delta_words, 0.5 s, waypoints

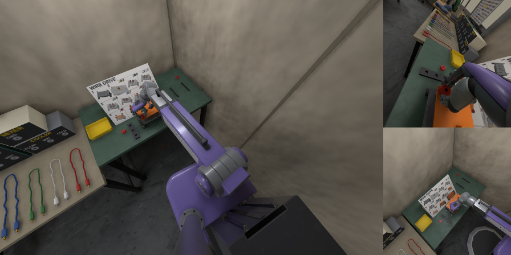R -332 702 498, 1 100 -1, -96 1 -27, 20, tips 13 31 121, 25 64 123, 6 67 123, -8 29 70, -16 30 60. Base. Camera 826, 0 86 50, 100 0 0

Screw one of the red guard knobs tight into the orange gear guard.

R near 1 cw 42 close 16t508529487i496483495m499483493r500499494l500500496 B500500500
